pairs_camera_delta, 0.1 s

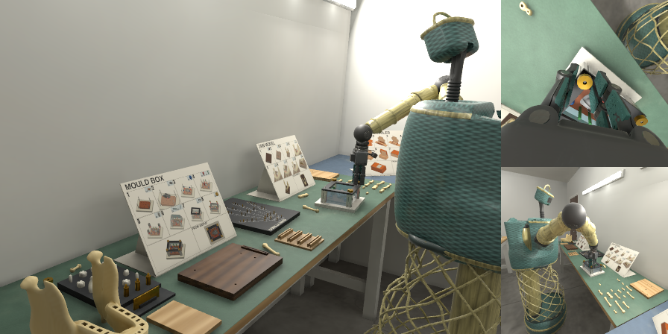R 529 64 2130, -4 97 23, -8 22 -97, 31. Base. Camera 1487, 4 -97 -22

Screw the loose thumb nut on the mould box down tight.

position x=+0 y=+0 z=+0 rotation rx=-0.3 ry=+6.6 rz=+1.5 grip=-31 | base forward=+0 left=+0 turn_left=+0.0
